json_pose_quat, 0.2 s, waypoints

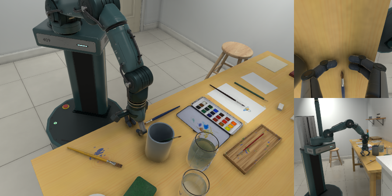R 414 391 -2, 0 0 -100, -70 -71 0, 22, tips 0 -19 108, 10 18 109, -10 18 109. Camera 879 453 582, -74 -5 -67, -15 99 9
{"arm": {"position": [0.414, 0.391, -0.002], "rotation": [0.001, -0.925, 0.381, 0.001], "gripper": 0.022, "thumb": [0.000, -0.019, 0.108], "index": [0.010, 0.018, 0.109], "middle": [-0.010, 0.018, 0.109]}}

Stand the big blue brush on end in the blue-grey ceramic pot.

{"arm": {"position": [0.413, 0.401, 0.018], "rotation": [0.004, -0.924, 0.382, -0.004], "gripper": 0.023, "thumb": [0.000, -0.020, 0.107]}}
